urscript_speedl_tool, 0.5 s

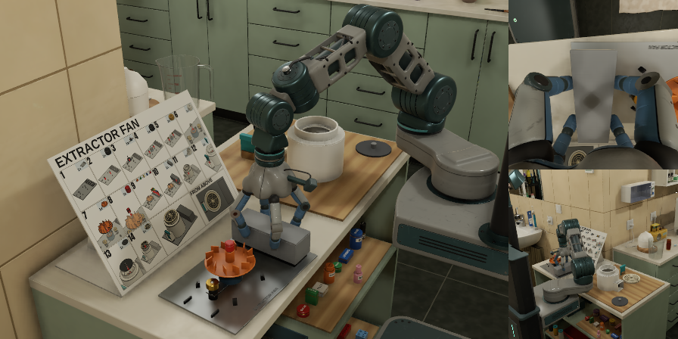R 22 736 1105, 0 100 0, -99 0 -16, 82, tips 0 -50 157, 51 0 157, 0 51 157, -51 0 157. Base. Camera 797, -1 47 88, 100 1 0

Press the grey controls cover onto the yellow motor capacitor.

speedl(in_tool([0.000, -0.003, 0.003, 0.00, 0.00, 0.00]), a=5)
rq_move(148)
set_thumb([0.000, 0.000, 0.000])
set_index([0.000, 0.000, 0.000])
set_middle([0.000, 0.000, 0.000])
set_ring([0.000, 0.000, 0.000])
set_base([0.000, 0.000, 0.000])
